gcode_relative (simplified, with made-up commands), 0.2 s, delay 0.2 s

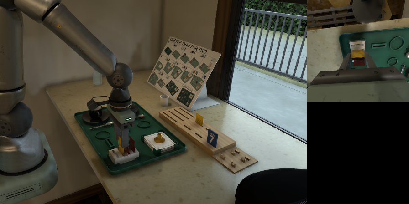R 333 -172 82, 0 1 -100, 1 100 1, 41. Base. Camera 39 -835 566, 48 77 -43, 86 -51 3

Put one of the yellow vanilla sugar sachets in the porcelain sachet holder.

G91 G1 X0.1 Y-0.1 Z-5.2 A0.0 B0.0 C0.0 S34.9
